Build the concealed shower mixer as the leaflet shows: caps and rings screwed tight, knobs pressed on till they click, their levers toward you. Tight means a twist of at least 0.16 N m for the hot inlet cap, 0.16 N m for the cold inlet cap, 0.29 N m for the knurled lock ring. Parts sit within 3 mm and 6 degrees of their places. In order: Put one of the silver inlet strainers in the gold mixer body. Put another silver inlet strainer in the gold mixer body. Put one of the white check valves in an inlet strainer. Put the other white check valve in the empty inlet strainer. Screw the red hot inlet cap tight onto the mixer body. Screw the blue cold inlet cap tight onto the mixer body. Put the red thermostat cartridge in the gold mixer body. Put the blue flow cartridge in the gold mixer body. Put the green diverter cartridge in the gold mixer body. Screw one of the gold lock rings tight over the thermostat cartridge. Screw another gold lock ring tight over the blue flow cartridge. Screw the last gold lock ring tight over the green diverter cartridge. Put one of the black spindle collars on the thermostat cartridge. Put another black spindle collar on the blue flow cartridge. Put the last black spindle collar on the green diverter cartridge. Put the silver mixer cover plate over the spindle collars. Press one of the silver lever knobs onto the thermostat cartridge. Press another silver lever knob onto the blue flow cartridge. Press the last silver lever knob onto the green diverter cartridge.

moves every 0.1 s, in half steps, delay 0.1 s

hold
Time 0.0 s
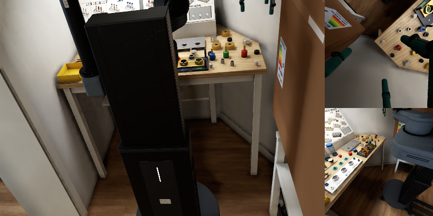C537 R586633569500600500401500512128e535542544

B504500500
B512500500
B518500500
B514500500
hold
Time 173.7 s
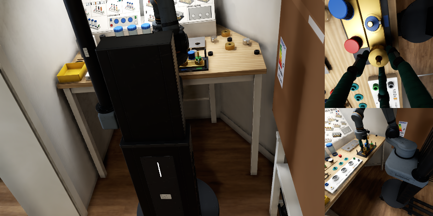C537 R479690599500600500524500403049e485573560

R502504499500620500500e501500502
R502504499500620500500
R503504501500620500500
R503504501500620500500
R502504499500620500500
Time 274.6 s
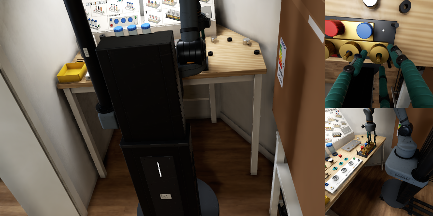C537 R518688594500600500561500580059e511579547

R500502500500380500500
R500500500500382500500
R502500499500382500500
R500500500500382500500e502506496
R500500500500382500500
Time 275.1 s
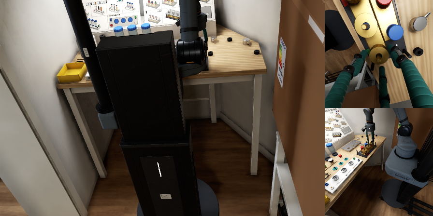C537 R518688594500600500445500584059e511579547

R500500500500380500500
R500500500500382500500
R500500500500382500500
R500500500500380500500
R500500500499380498500
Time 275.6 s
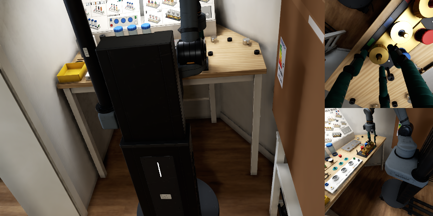C537 R518688594500600501400500498059e511579546

R500502500499382498500
R500500500500382500500
R500500500498380501500
R500500500500380500500e502506499
R501502502500384500500
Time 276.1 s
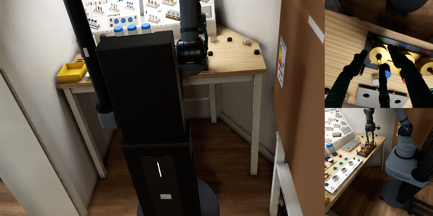C537 R518688594500600500459500409059e511579547

R502512499500392500500
R499524498500408500485
R500520500500446500500
hold
R502500499500498500500
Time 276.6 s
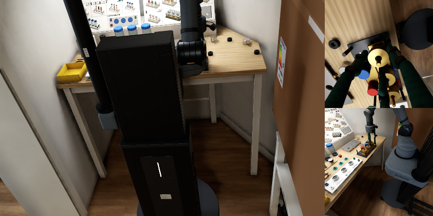C537 R518691594500600500534500406050e512581548

hold
hold
R500500500500540500500
R500500500500582500500
R500500500500606500500
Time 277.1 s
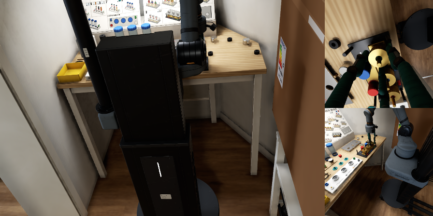C537 R518691594500600500514500401050e512581549

R500500500499614498500e499504496
R500498500500618500500
R500498500500618500500
R500500500500618500500
R500500500500620500500
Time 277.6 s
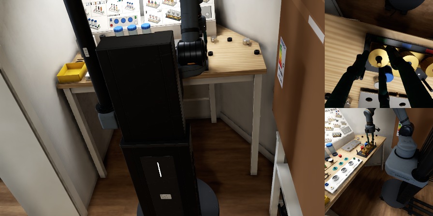C537 R518691594500600500419500441050e512581548

R500500500500620500500
R500500500500618500500
R500500500500618500500
R501500497500620500500e501504494
R501500497500620500500
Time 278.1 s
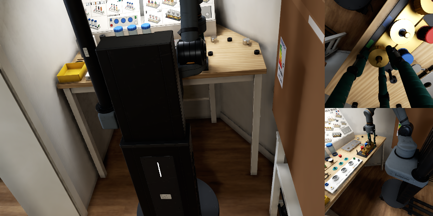C537 R518691594500600500412500547050e512581548

R501500497500618500500
R499500498500618500500
R499500498500620500500
R502500499500620500500
R502500499500620500500
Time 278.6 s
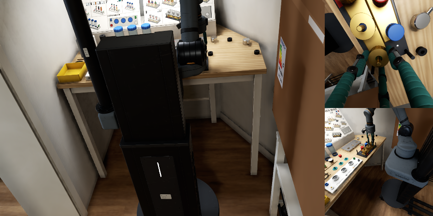C537 R518692594500600500504500600050e512581549

R502500499500620500500e502504496
R502500499500618500500
R501500497500618500500
R501500497500618500500
R501500497500610500500
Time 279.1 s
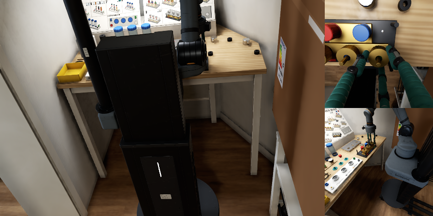C537 R518692594500600500595500530050e512581548

R501500497500594500514
R501500497500556500509
R500500500500520500500
hold
R498498501500492500500
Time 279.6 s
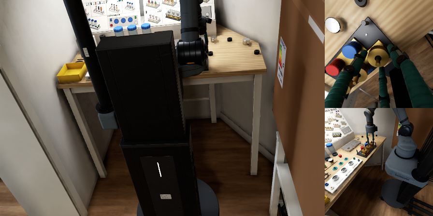C537 R518692594500600500599500485059e512581548

R500484500500458500500
R500474500500422500500
R501480502500396500500
R501494502500386500500
R501500502500382500500e502504499
